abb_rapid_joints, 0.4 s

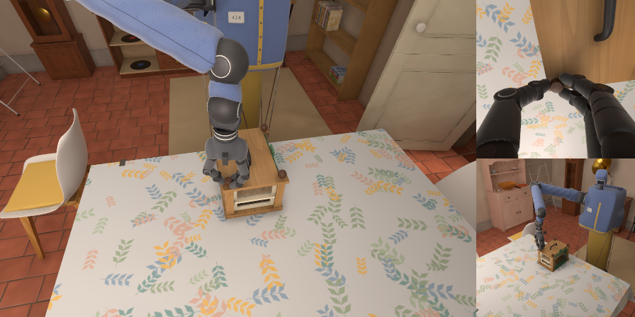R joints 112 31 -119 98 -71 15 76, 828 -182 198, 0 -1 -100, 20 98 -1, 13, tips 0 -20 176, 15 16 177, -15 16 177. Torso joints 669. Base. Camera 1288 -224 785, -67 11 -73, 16 99 0
MoveAbsJ [112.1,31.2,-118.6,97.6,-70.9,15.3,75.8], vmax, fine, tool0;
g_MoveTo 13.0;
Set_thumb [0.0,-19.6,175.7];
Set_index [15.2,15.8,177.2];
Set_middle [-15.2,16.1,176.9];
Set_torso [668.8];
Set_base [0.0,0.0,0.0];

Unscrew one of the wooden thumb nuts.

MoveAbsJ [115.9,29.4,-124.8,98.3,-65.3,18.0,30.5], vmax, fine, tool0;
g_MoveTo 0.5;
Set_thumb [0.0,5.0,164.0];
Set_index [15.2,-3.7,168.7];
Set_middle [-15.2,-2.5,169.3];
Set_base [0.1,0.1,0.0];
